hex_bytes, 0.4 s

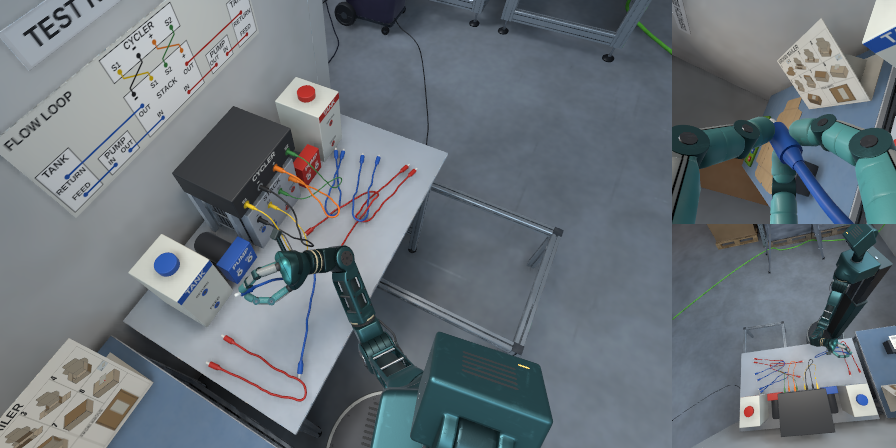R -269 897 347, -90 9 -42, 8 100 4, 12, tips 0 -17 151, 12 7 150, -11 6 149. Base. Camera 2055, -6 86 50, 100 6 0

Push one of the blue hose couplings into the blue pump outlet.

8009BD827800800800FFF80D7DD81C86E82385879B81E85E800800800
